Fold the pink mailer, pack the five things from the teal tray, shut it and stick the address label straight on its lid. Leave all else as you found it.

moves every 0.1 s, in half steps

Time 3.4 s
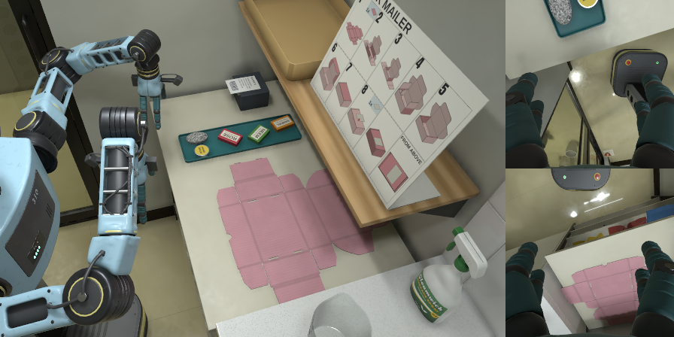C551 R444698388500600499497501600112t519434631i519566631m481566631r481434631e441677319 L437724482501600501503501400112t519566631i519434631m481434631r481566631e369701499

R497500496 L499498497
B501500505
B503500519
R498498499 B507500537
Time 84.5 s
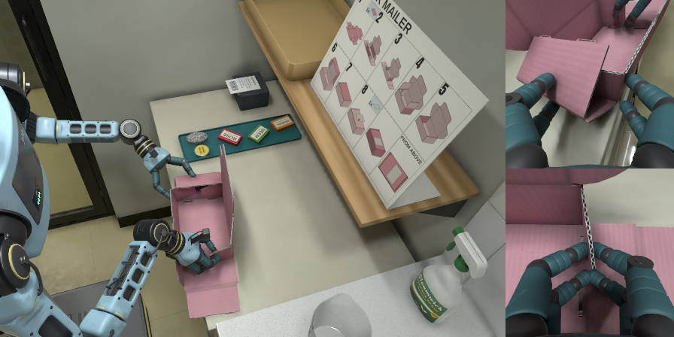C551 R484768384562577511521497402000t519493629i519506630m481505628r481495629e424725306 L458760440572540443431527433078t518547631i519453631m481454631r481546631e344723458

L521484470522500504500
L517484464524500505500m500499500
L514484460524500505500t501499500
L514488460522500504500
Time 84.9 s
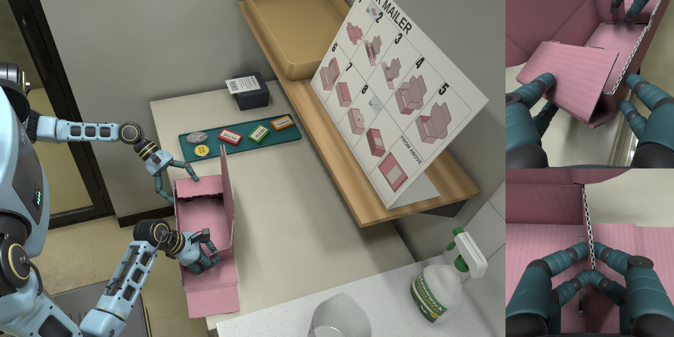C551 R484768384562577511521497402000t519493629i519506630m481505628r481495629e424725306 L460758434570549449430535437078t519547631i519454631m481453631r481546631e346723460

L513490462522500504500
L508494473
L505496485t500498500
hold
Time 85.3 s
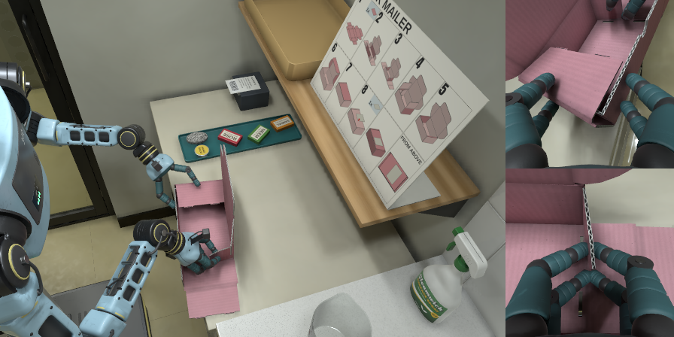C551 R484768384562577511521497402000t519493629i519506630m481505628r481495629e424725306 L462757430570554453430538440077t519547631i519454631m481453631r481547631e347723458

hold
hold
R499508497498500504500 L504500500517508510500
R501502498499500506500 L507500503535514523500m500500499
R504496497498500508500 L510500507549520532500
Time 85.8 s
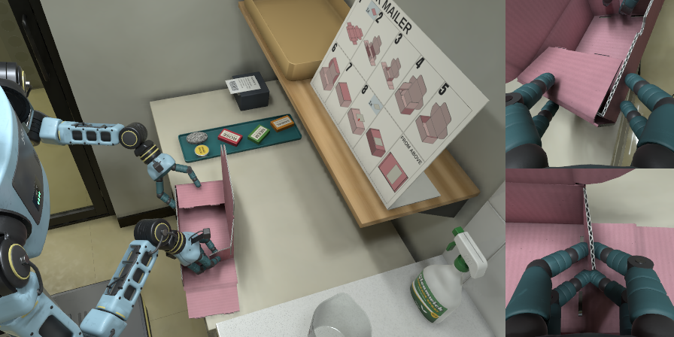C551 R484768384561579510521497402000t519494629i519506630m481505628r481495629e424725307 L462758430565561455426539446077t519546631i519453631m481453631r481547631e350724460

R504492497498500508500 L510500511550520535500
L506498510537514524500t499499501
R500494500501500503500t500512494i500479487m500479488r500519488
Rt500507497i500487493m500488494r500511494
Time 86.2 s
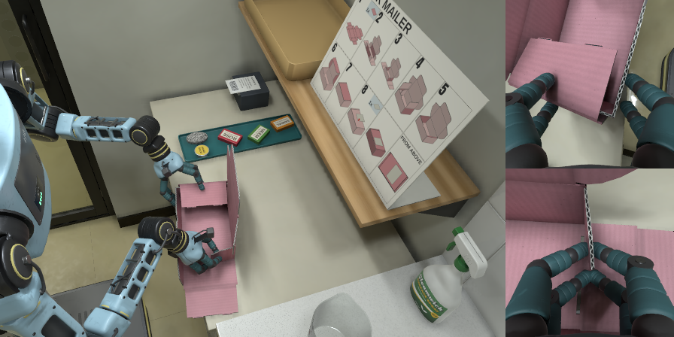C551 R484767384558581510521497402000t519493629i519506630m481506629r481496629e425725307 L463759432551579466416538462076t518546631i519453631m481453630r481546631e360723464

Rt500506498i500488494m500489495r500510495 Lm500501501
Lt500500499
hold
hold
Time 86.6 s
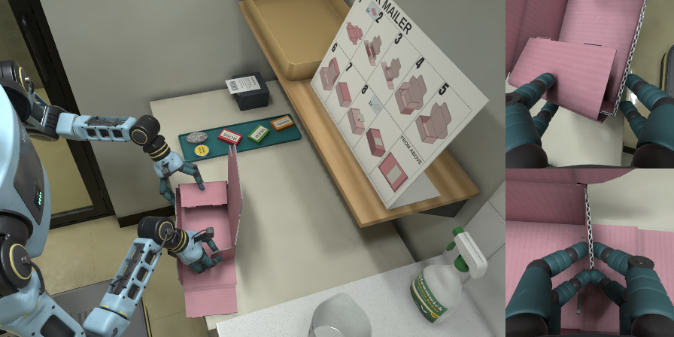C551 R484767384558581510521497402000t519493629i519507630m481506629r481495629e425725307 L463759432550580467415538462077t518546631i519453631m481453631r481546631e360723464

hold
L499500497501502503500
L501504498509504509500
L504508497516506517500t501500501m500502500
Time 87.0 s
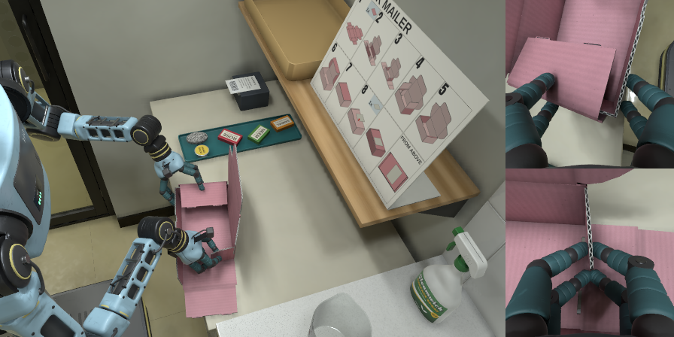C551 R484766384558581510521497402000t519493629i519507630m481506629r481495629e425725307 L463759432548582468414536464077t518546631i519453631m481453631r481546631e361723464

L504510497523506522500
L504512497526508524500
L503510499522506519500
hold
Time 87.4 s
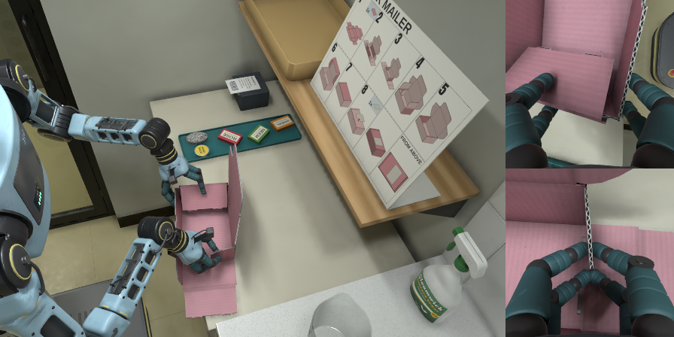C551 R484766384558581510521497402000t519493630i519507630m481506629r481495629e425725307 L463761432537590478409530472078t519546632i519452631m481454631r481546631e370723464

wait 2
Li500502501
hold
R498502499 Li500503501
R497508496500500496500 Lm500500501
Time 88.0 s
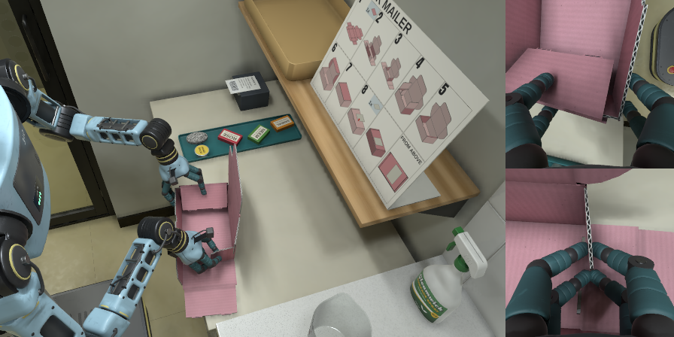C551 R484767384558581510521497402000t519493630i519507630m481506629r481495629e425725307 L463761432536591479408530473078t519546632i519452631m481454631r481546631e371723464

R495514496502500492500 L500502500501500503500i500503500
R495518496501500489500t500509496i500487493m500486493r500512494 L504504502503502508500
R495518496500500491500t500511495i500483491m500483491r500516492 L510504502507504514500
R497518496t500513493i500480489m500480489r500519489 L516504503511508523500i500503500m500500499
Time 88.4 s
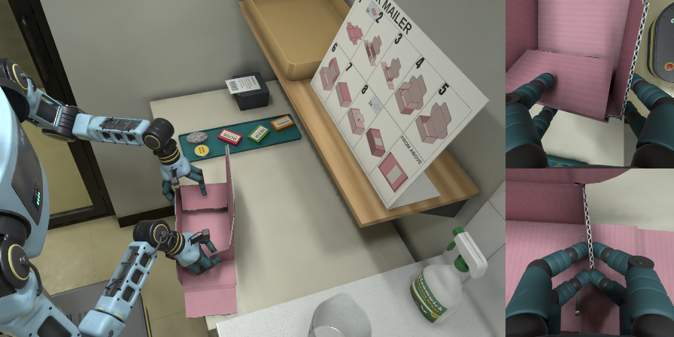C551 R484767384563577511520497402000t519493629i519507630m481506629r481495629e423725306 L464761433531593481407526475077t519546632i519453631m481454632r481546631e374723464

Rt500515492i500477486m500478487r500521487 L522504506517510530500i500503500
R498518495500500500500t500516491i500474483m500475484r500524485 L523508507521512536500m500499499
Rt500518489i500472480m500472481r500527482 L522512506524510542500t499499500i500502501
Rm500473482 L517516506526506548500t499498499m500497500
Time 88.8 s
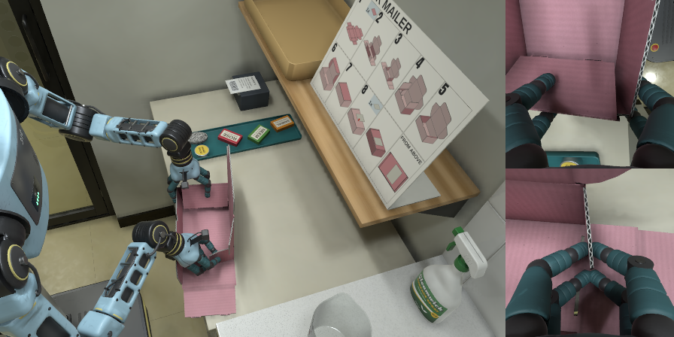C551 R483768384563577511521497402000t519493629i519506630m481505628r481495628e423725306 L466761433513599491402511484079t519549631i519454630m481456631r481546631e387720462

Ri500472480 L512520508528502549500i500501502m500496500
Rm500473482 L509524513530496545500t500496499m500495500
L506528520531494537500t500494500m500494500
L504532529534490531500m500493500
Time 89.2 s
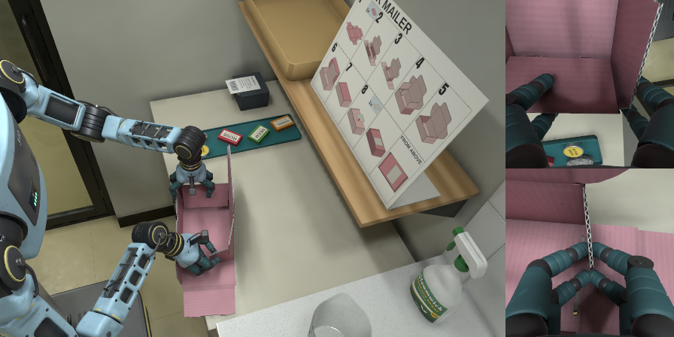C551 R483767384563576512520498402000t519493629i519506630m481505628r481495628e423725306 L466760434498600504401498485081t518550630i519453629m481458631r481546631e398716459

L501534536535488525500t500493501i500502504m500491500
L500538542535486523500t500492501m500490499
R501518498 L498544547534484518500t500491501i500503505m500490499
L496554547530486512500m500491498
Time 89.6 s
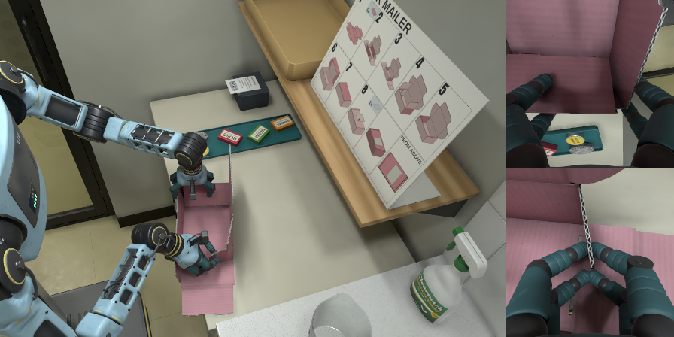C551 R483768383563577512521499402000t519493629i519506630m481504628r481494628e423725306 L466760435497599515401499486081t518548631i519452629m481454632r481546631e400715458

R506504507499500502500 L506506507499500502500t501492501 B500500500
L505504498496500505500t501493501i500506506
R506504507500500500500 L508504497i500507506
Li500509504
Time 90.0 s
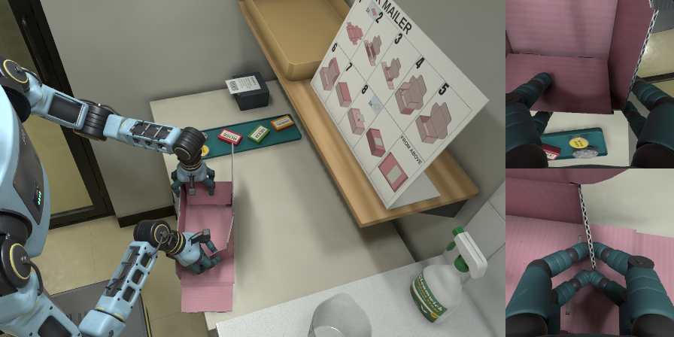C551 R484768384562578512520498402000t519494628i519507630m481504628r481495628e423725306 L467759436501600510401502488079t519545631i519449632m481449631r481546631e398716460

Li500510503m500499498
Li500511503m500500499
Lt500497500i500512502m500501499
Lm500502499
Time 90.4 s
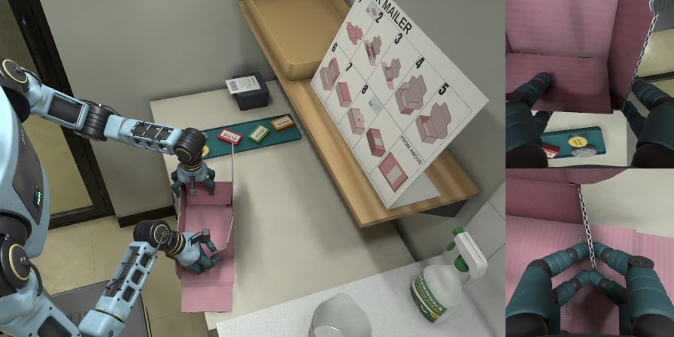C551 R484768384562578512520498402000t519494628i519507630m481504628r481495628e423725306 L467759436500599510401501487079t519545631i519449632m481449631r481546631e399716459

R503502499500500500500 L498508499494496499500t500497500i500513502
R503500499500500504500 L497506501478494490500t500497500i500514501m500503499
R503496499499500506500 L498502504466492484500t500497500
R501494498499500506500 L497498505459490479500t500497500i500513500m500503499
